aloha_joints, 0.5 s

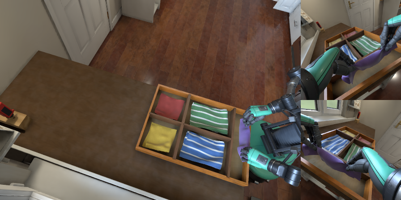R joints 19 13 -38 107 -10 -67 64, 523 -19 848, 25 30 -92, 95 -26 18, 1, tips 15 35 127, 22 51 126, 3 50 127, -13 48 122, -28 49 109. L joints 37 25 -24 76 69 -60 -20, 587 121 849, -7 -39 -92, -82 54 -17, 0, tips 15 -37 125, 21 -51 126, 4 -49 126, -13 -47 121, -27 -49 109. Torso joints 279. Base. Camera 1168 264 1764, -12 -46 -88, -99 12 7
[0.647, 0.438, -0.424, 1.325, 1.197, -1.047, -0.353, 0.00, 0.015, -0.037, 0.125, 0.021, -0.051, 0.126, 0.004, -0.049, 0.126, -0.013, -0.047, 0.121, -0.027, -0.049, 0.109, 0.333, 0.232, -0.656, 1.860, -0.171, -1.169, 1.117, 0.01, 0.015, 0.035, 0.127, 0.022, 0.051, 0.126, 0.003, 0.050, 0.127, -0.013, 0.048, 0.122, -0.028, 0.049, 0.109, 0.279, 0.000, 0.000, 0.000]

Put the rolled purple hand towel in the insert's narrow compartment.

[0.662, 0.412, -0.432, 1.266, 1.199, -1.027, -0.389, 0.00, 0.017, -0.050, 0.121, 0.020, -0.042, 0.123, 0.004, -0.044, 0.123, -0.012, -0.047, 0.122, -0.028, -0.049, 0.109, 0.337, 0.224, -0.650, 1.815, -0.173, -1.130, 1.128, 0.00, 0.016, 0.058, 0.121, 0.021, 0.043, 0.123, 0.004, 0.044, 0.124, -0.013, 0.048, 0.122, -0.028, 0.050, 0.109, 0.279, 0.000, 0.000, 0.000]
